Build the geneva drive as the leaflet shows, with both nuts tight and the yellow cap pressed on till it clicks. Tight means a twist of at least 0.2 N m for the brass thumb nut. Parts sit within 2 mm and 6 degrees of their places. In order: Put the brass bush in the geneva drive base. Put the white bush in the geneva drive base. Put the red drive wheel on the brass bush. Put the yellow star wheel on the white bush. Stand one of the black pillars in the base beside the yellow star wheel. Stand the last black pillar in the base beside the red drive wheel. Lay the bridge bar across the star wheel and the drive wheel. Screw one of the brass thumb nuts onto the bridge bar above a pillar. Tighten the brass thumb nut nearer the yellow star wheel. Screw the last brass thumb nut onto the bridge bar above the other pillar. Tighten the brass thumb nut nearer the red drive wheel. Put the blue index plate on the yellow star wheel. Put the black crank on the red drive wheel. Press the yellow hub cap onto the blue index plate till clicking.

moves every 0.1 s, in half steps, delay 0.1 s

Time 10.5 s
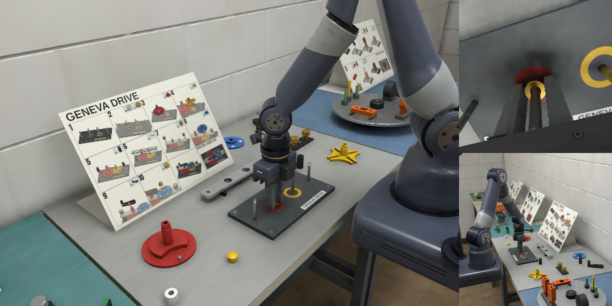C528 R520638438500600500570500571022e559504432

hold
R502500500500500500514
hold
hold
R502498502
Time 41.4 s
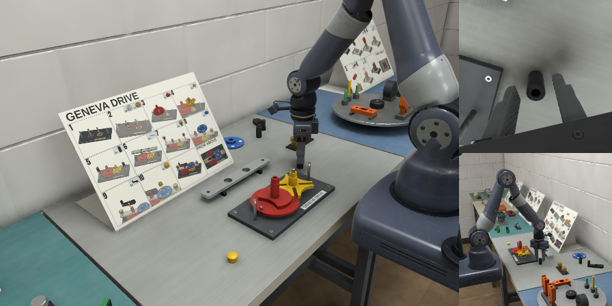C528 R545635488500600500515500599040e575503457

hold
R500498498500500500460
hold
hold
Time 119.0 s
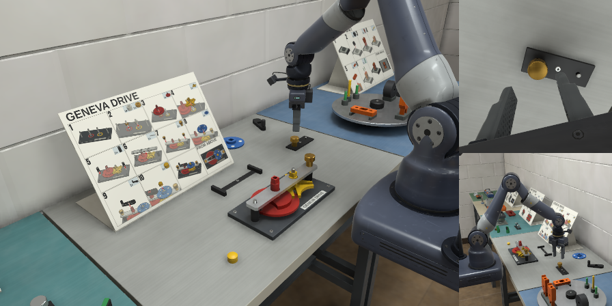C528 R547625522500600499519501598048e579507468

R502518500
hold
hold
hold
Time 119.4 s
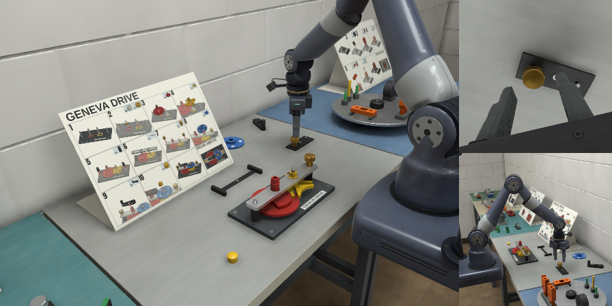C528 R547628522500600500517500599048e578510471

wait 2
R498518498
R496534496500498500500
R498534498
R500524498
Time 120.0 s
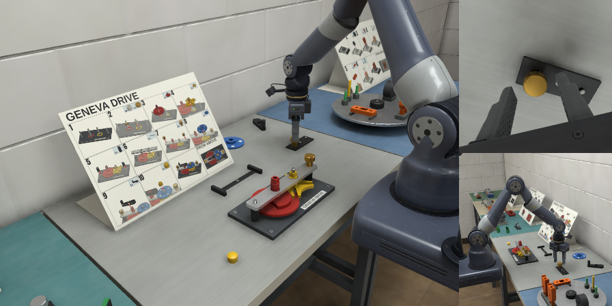C528 R547633522500600500516500599048e577512473

R502514498
hold
hold
R500500500500500500460
R500500500500500500460
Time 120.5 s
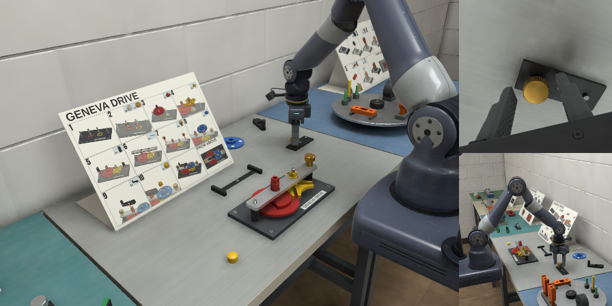C528 R547636522500600500516500599048e576513475

R502498500500500500460
R502498498500500500462
hold
hold
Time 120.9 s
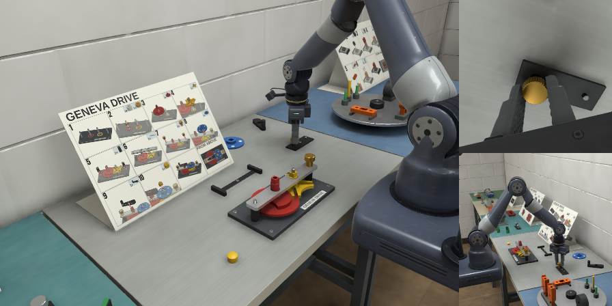C528 R547636522500600500516500599026e575513475

hold
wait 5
R500472498
R498440496500496500500
R494412486500474500500
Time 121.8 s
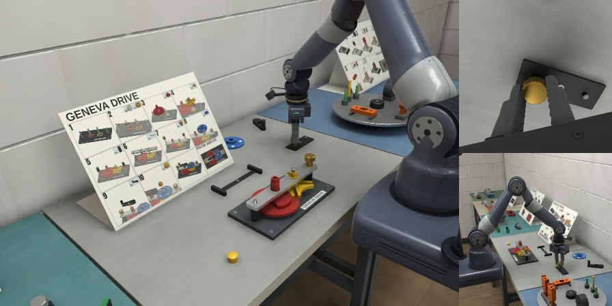C528 R547632522500600500515500599026e577510472

R489396470500448500500
R479406448500430500500
R471424427500420500500
R464450413500416500500
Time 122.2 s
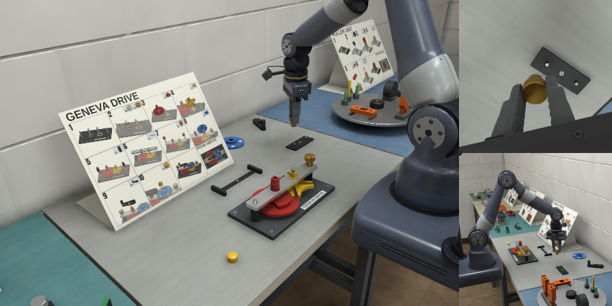C528 R544614515500600500481500598026e581503460

R460470405498416500500
R460486403498416500500
R460494401498416500500
R458498399498416500500
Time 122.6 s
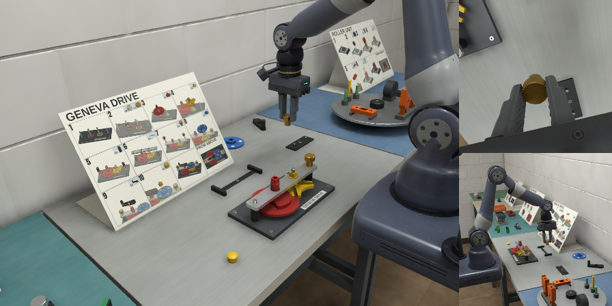C528 R535606493500600500421500561026e583496444

R456500399500416500500
R458500401500418500500
R458500401498416500500
R458500399498414500500
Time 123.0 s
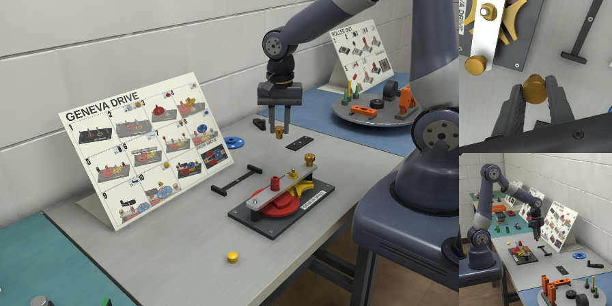C528 R527606473501600501401501510026e583495438

R458500401498418500500
R456500401498416500500
R456502401498416500500
R456508399498416500500
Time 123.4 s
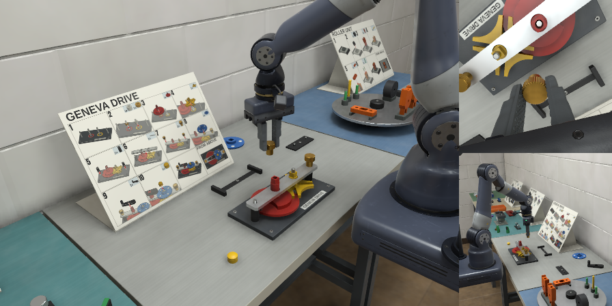C528 R517606451501600501415501448026e580495431

R458516401498420500500
R464530415498434500500
R471540435498454502500
R483544462498472502500
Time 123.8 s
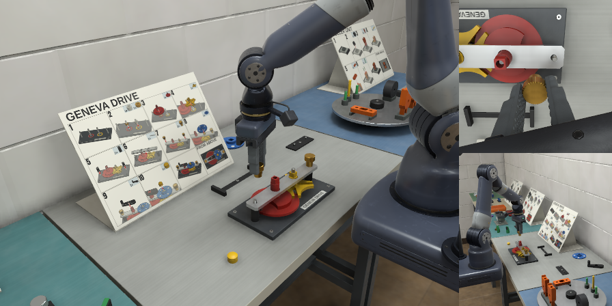C528 R508611428501600501462501408026e570498424

R494536486
R500522498
R502506500498500500500
hold
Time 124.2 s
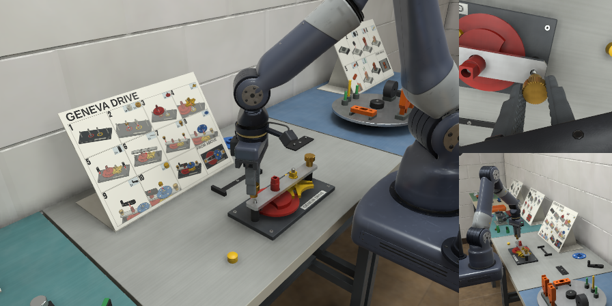C528 R506618425500600500469501405026e566500424

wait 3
R502498502
R502498504
hold
hold
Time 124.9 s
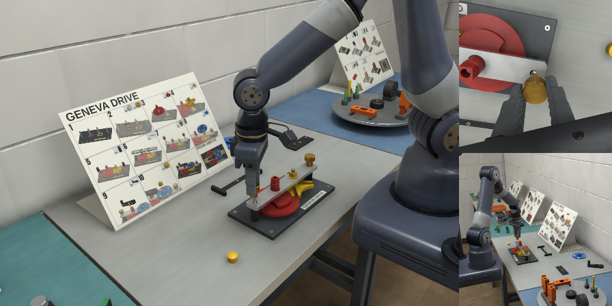C528 R506618425500600500470500405026e566500424

hold
R504500500
R506504498
R506508498
R504510500
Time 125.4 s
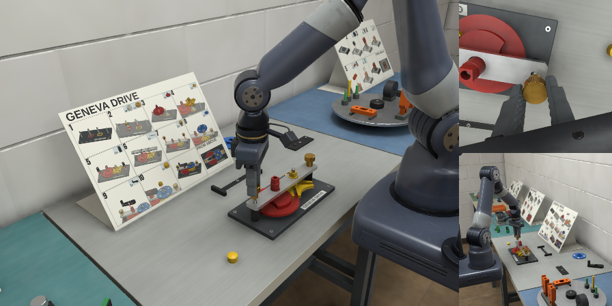C528 R507619425500600500470500405026e566500424

R502510502
R502508502
R502508500
R502510500
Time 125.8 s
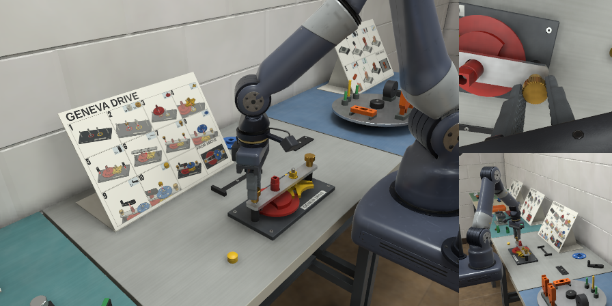C528 R507621425500600500470500405026e565501424

R502498500
hold
hold
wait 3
R502498500500544500500
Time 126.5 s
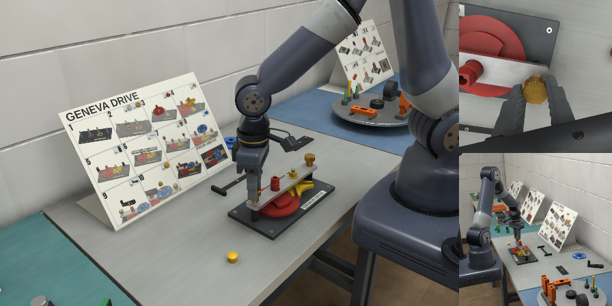C528 R507621425500600500470500405026e565501424

R502498500500590502500
R502498500500606502500
R502498498500608500500
R500498498500608500500
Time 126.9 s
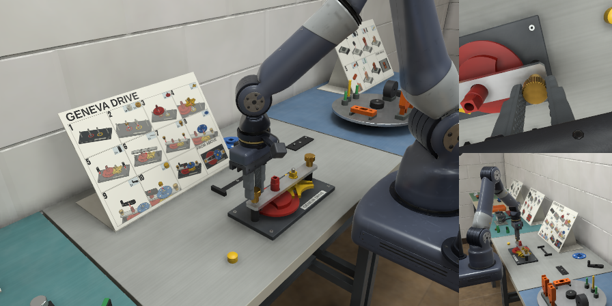C528 R507621425500600500419500442026e565501424

R500498498500606500500
R500498498500606502500
R500498498500610502500
R500498498500608502500
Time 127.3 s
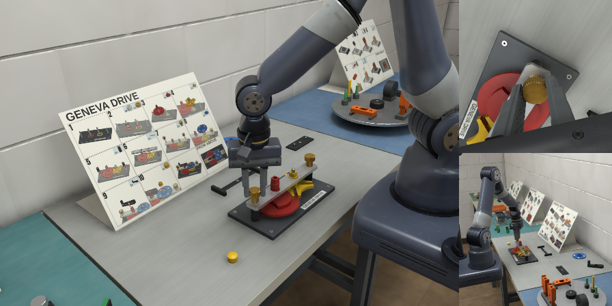C528 R507621425500600500402500519026e565501424

R500498498500610502500
R500498498500608502500
R500498498500606502500
R498498498500606502500
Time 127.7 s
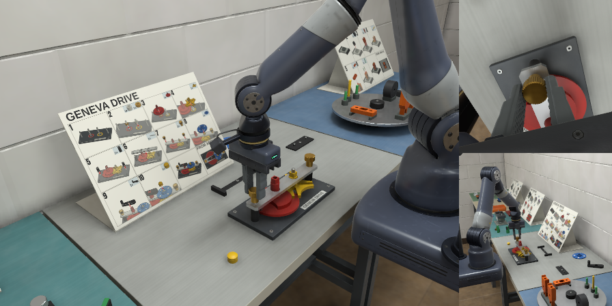C528 R508621425501600500440500580026e565501424

R498498500502608502500
R498498500502606502500
R498498500502606504500
R498496500502608502500
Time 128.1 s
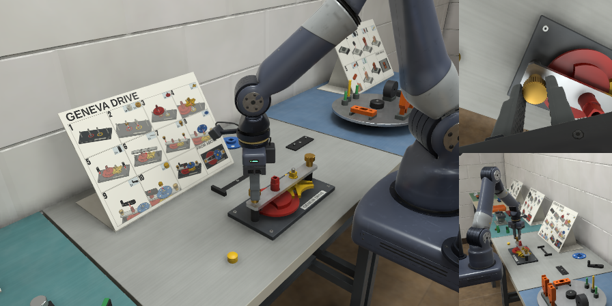C528 R508621425501600500516500599026e564501424

R498496500502610502500
R498496500502608502500
R500496500502606502500
R500496500500608502500
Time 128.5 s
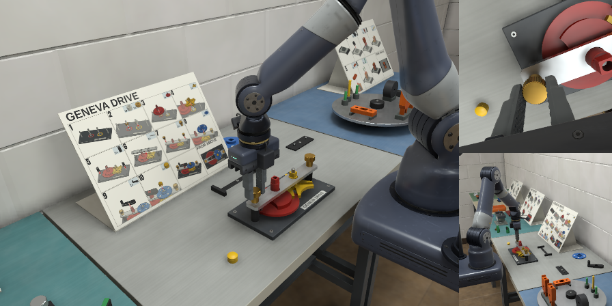C528 R507621425500600500583500556026e565501424

R500496500500608502500
R500496500500606502500
R500496500500608502500
R500496500500608502500
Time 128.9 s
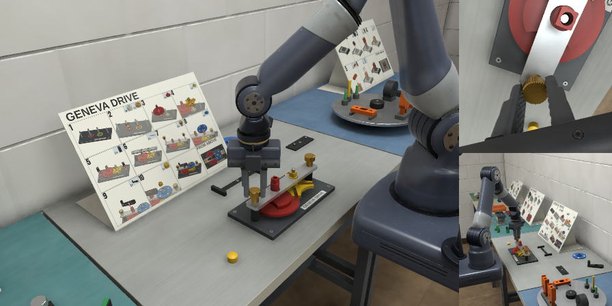C528 R507621425500600500597500478026e565501424

R500496500500610502500
R500496500500608502500
R500496500502600502500
R502496500502564502500
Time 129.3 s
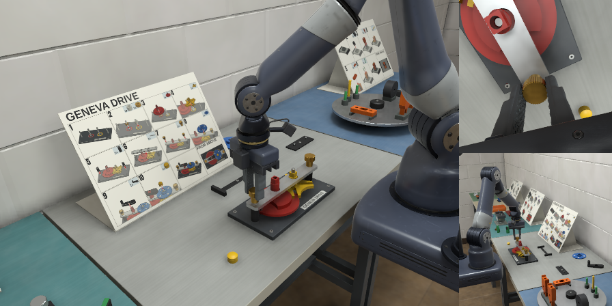C528 R507621425501600500551499414026e564501424

hold
R502496500500504502500
hold
hold
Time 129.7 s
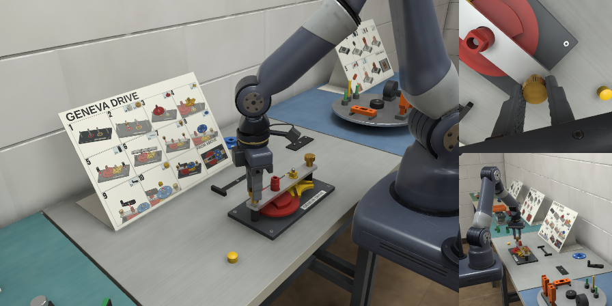C528 R507621425500600500524500403026e565501424

R502496500500500500510
R502496500500500500509
hold
hold
